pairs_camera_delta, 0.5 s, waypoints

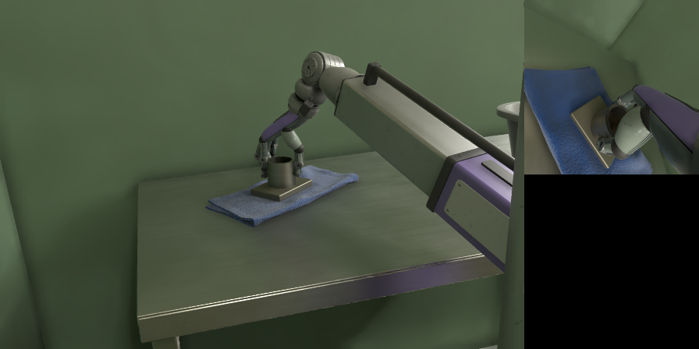R 43 -8 1079, 16 94 31, -92 2 40, 54, tips 15 17 122, 22 87 123, 3 86 123, -13 81 120, -28 84 105. Camera 388, -6 -95 -31

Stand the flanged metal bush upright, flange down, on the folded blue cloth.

position x=+0 y=-1 z=+0 rotation rx=+0.0 ry=+0.0 rz=+0.1 grip=+7 thumb thumb_x=+0 thumb_y=-4 thumb_z=-1 index index_x=+0 index_y=+5 index_z=-1 middle middle_x=+0 middle_y=+6 middle_z=+0 ring ring_x=+0 ring_y=+7 ring_z=+0 little little_x=+0 little_y=+5 little_z=-1
